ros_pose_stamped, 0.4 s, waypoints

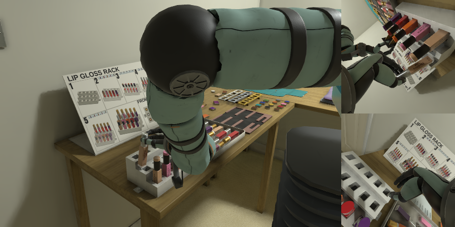R 519 -48 128, 3 16 -99, 98 -18 0, 21, tips 13 23 104, 18 56 105, 4 56 105. L 526 122 153, 98 -4 -21, 4 100 3, 12, tips 12 -27 104, 18 -50 105, 4 -52 105. Base. Camera 224 652 466, 37 -85 -37, -92 -40 0
right_pose: {position: {x: 0.5187, y: -0.0478, z: 0.1276}, orientation: {x: -0.765, y: -0.638, z: -0.064, w: 0.054}}
right_gripper: {position: 0.0208}
right_thumb: {thumb_x: 0.0127, thumb_y: 0.0227, thumb_z: 0.1043}
right_index: {index_x: 0.0178, index_y: 0.0559, index_z: 0.1051}
right_middle: {middle_x: 0.0036, middle_y: 0.0563, middle_z: 0.1054}
left_pose: {position: {x: 0.5257, y: 0.1216, z: 0.1530}, orientation: {x: 0.026, y: 0.776, z: -0.003, w: 0.630}}
left_gripper: {position: 0.0116}
left_thumb: {thumb_x: 0.0122, thumb_y: -0.0270, thumb_z: 0.1040}
left_index: {index_x: 0.0180, index_y: -0.0505, index_z: 0.1050}
left_middle: {middle_x: 0.0038, middle_y: -0.0519, middle_z: 0.1051}
base: {forward: 0.0000, left: 0.0000, turn_left: 0.000}

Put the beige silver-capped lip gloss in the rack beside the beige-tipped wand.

right_pose: {position: {x: 0.5186, y: -0.0475, z: 0.1277}, orientation: {x: -0.765, y: -0.638, z: -0.064, w: 0.054}}
right_gripper: {position: 0.0209}
right_thumb: {thumb_x: 0.0127, thumb_y: 0.0225, thumb_z: 0.1043}
right_index: {index_x: 0.0177, index_y: 0.0564, index_z: 0.1049}
right_middle: {middle_x: 0.0031, middle_y: 0.0558, middle_z: 0.1052}
left_pose: {position: {x: 0.5255, y: 0.1200, z: 0.1493}, orientation: {x: -0.010, y: 0.813, z: -0.009, w: 0.582}}
left_gripper: {position: 0.0002}
left_thumb: {thumb_x: 0.0142, thumb_y: -0.0430, thumb_z: 0.0980}
left_index: {index_x: 0.0169, index_y: -0.0406, index_z: 0.1010}
left_middle: {middle_x: 0.0040, middle_y: -0.0449, middle_z: 0.1021}
